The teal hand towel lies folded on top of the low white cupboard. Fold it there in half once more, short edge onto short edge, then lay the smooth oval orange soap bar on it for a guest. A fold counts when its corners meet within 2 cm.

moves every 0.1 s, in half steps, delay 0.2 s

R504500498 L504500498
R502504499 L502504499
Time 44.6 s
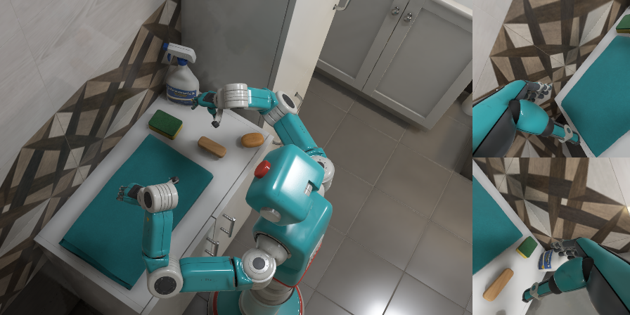C563 R513814442501600500415500553064t510492581i514569582m503570583r492570580l481569568e565815447 L474806373500600500584500446063t510508581i514431582m503430583r492430580l481431568e493810328

R502514499e492522497 L502514499e497516503
R502530499e488540497 L502530499e497530503
R502544499e491550500 L502544499e496542502
R502550499e497550503 L502552499e497546497
R502550499e498548505 L502550499e496546500
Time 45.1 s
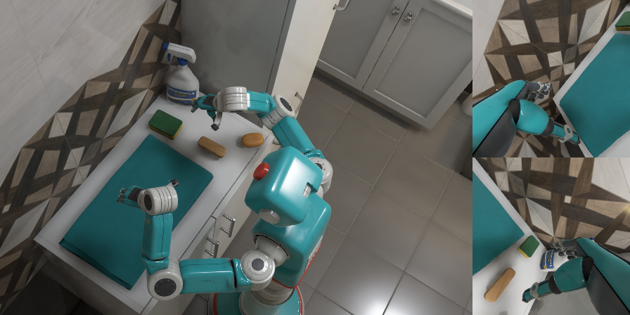C563 R513819442501600500415500553064t510492581i514569582m503570583r492570580l481569568e564819447 L474811373500600500584500446063t510508581i514431582m503430583r492430580l481431568e493813328

R504546498e497546503 L504546498e495546502
R504542498e497542503 L504540500e495542502
R504538498e497538503 L504538500e495538502
R502538499e497538503 L504538498e496538502
R502534499e497534503 L502534499e496536502
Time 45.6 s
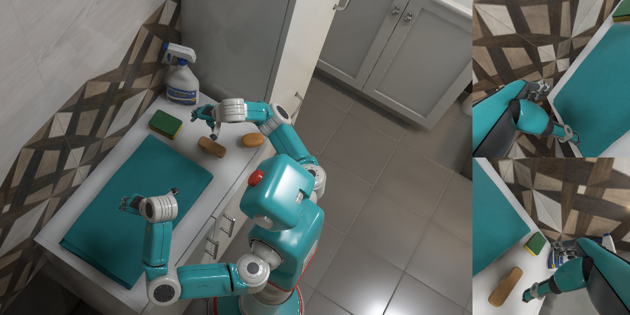C563 R513831442501600500415500553064t510492581i514569582m503570583r492570580l481569568e564831448 L474823374500600500584500446063t510508581i514431582m503430583r492430580l481431568e492825327

R504534498e497534503 L502534499e496534502
R504534498e497534503 L504534498e496534502
R504530498e495532504 L504530498e495532504
R504518498e493524503 L504518498e497526508
hold
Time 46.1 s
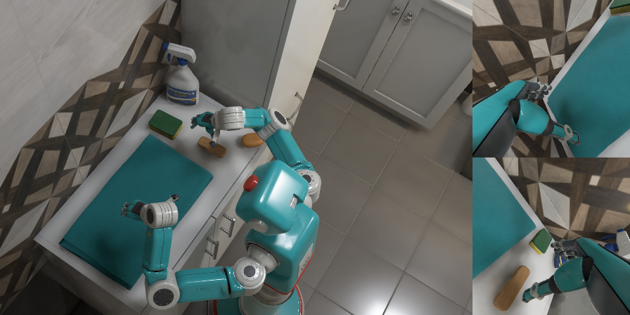C563 R513842442501600500415500553064t510492581i514569582m503570583r492570580l481569568e563841450 L474834374500600500584500446063t510508581i514431582m503430583r492430580l481431568e491835326

R504498498 L504498498
hold
L504500498
hold
R501498502 L503502503499500503500t500499500i500501500m500501500r500501500
